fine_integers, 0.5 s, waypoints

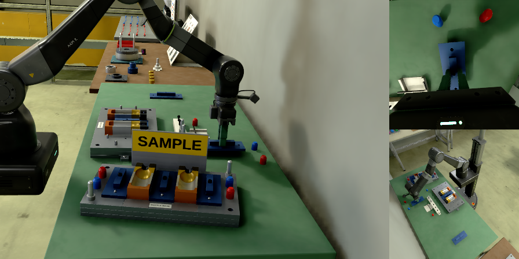R 682 27 901, 0 0 -100, 0 -100 0, 16. Base. Camera 423 -1146 1412, 13 92 -37, 99 -12 6
68211,2704,90125,-31404,-23,-48,1575,0,0,0

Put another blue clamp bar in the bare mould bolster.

67534,2777,93691,-31405,-22,-54,0,-11,2,0
